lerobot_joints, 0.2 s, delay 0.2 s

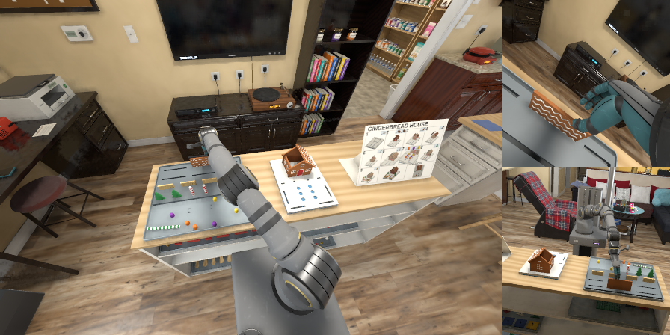R joints -37 64 -30 49 28 33 15, 671 267 952, 2 17 -99, 100 1 2, 29, tips 12 19 104, 20 60 106, 5 60 105. Torso joints 586. Base. Camera 16 147 1555, 64 -11 -76, -17 -98 0
{"j1.pos": -36.9, "j2.pos": 63.6, "j3.pos": -30.4, "j4.pos": 49.4, "j5.pos": 28.5, "j6.pos": 33.3, "j7.pos": 15.5, "grip.pos": 35, "thumb_x.pos": 12.4, "thumb_y.pos": 18.8, "thumb_z.pos": 104.3, "index_x.pos": 20.0, "index_y.pos": 59.9, "index_z.pos": 105.8, "middle_x.pos": 5.0, "middle_y.pos": 60.2, "middle_z.pos": 105.5, "t1.pos": 586.0, "forward.pos": 0.0, "left.pos": 0.0, "turn_left.pos": 0.0}

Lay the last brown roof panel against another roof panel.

{"j1.pos": -39.7, "j2.pos": 64.7, "j3.pos": -32.1, "j4.pos": 49.2, "j5.pos": 27.7, "j6.pos": 32.2, "j7.pos": 19.6, "grip.pos": 36, "thumb_x.pos": 12.6, "thumb_y.pos": 18.4, "thumb_z.pos": 104.4, "index_x.pos": 20.0, "index_y.pos": 59.9, "index_z.pos": 105.8, "middle_x.pos": 4.9, "middle_y.pos": 60.2, "middle_z.pos": 105.4, "t1.pos": 586.1, "forward.pos": -0.1, "left.pos": 0.2, "turn_left.pos": 0.0}
